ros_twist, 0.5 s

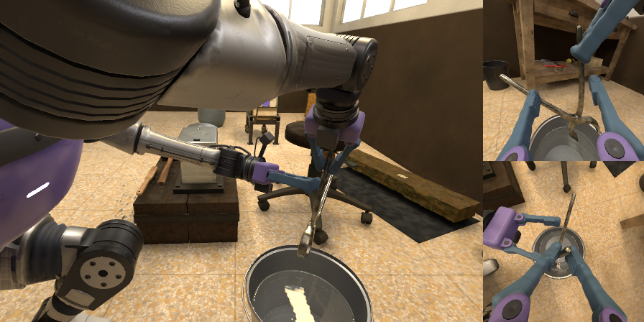R 580 143 352, 20 39 -90, 83 -55 -5, 9. L 566 177 289, 85 -53 -1, -49 -79 38, 83. Camera 373 -298 548, 8 92 -39, 100 -7 3

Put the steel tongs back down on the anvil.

right_twist: {linear: {x: 0.000, y: 0.000, z: 0.000}, angular: {x: 0.00, y: 0.00, z: 0.00}}
right_gripper: {position: 0.000}
left_twist: {linear: {x: -0.021, y: 0.020, z: -0.050}, angular: {x: -0.54, y: 0.39, z: -0.01}}
left_gripper: {position: 0.026}
